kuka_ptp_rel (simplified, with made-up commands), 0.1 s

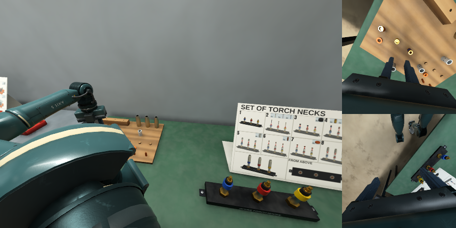R joints 114 48 -67 119 -53 115 -97, 300 -185 341, 0 0 -100, 0 100 0, 110. L joints 95 131 -90 99 -92 94 35, 104 650 110, 1 -1 -100, 92 -38 1, 30. Torso joints 378. Base. Head 50 32. Camera 87 68 488, 55 65 -53, 77 -64 0

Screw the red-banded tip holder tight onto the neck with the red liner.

R: PTP_REL {A1 0.42, A2 -0.26, A3 0.13, A4 -0.61, A5 0.34, A6 0.41, A7 -0.02}
L: PTP_REL {A1 -0.91, A2 -1.51, A3 0.25, A4 -5.80, A5 0.29, A6 -0.53, A7 -4.27}
SET_torso({t1 -3.9})
